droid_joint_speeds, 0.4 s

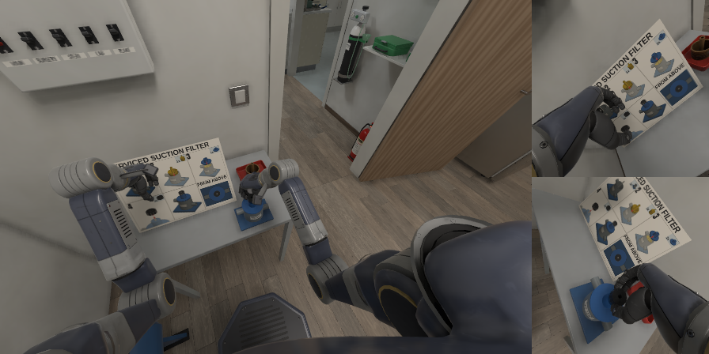R joints -8 18 -1 93 21 -81 -33, 493 -62 144, -1 0 -100, 70 71 -1, 28, tips 14 25 124, 25 67 125, 6 69 125, -10 40 58, -21 40 52. L joints 8 30 3 105 5 -99 -8, 522 249 266, 0 0 -100, -100 0 0, 44, tips 15 -18 124, 23 -76 125, 6 -77 125, -10 -41 66, -21 -39 59. Torso joints 695. Base. Camera 107 -18 750, 61 -16 -78, -25 -97 0

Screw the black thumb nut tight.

[-0.55, -0.10, -0.12, 0.14, -1.54, 0.00, 2.50, 0.87, 0.000, 0.000, 0.000, 0.000, 0.000, 0.000, 0.000, 0.000, 0.000, -0.002, 0.004, -0.005, -0.002, 0.005, -0.005, 0.00, 0.00, 0.00, 0.00, 0.00, 0.00, 0.00, 0.54, 0.000, 0.000, 0.000, 0.000, 0.000, 0.000, 0.000, 0.000, 0.000, 0.000, 0.000, 0.000, 0.000, 0.000, 0.000, 0.000, 0.000, 0.000, 0.000]
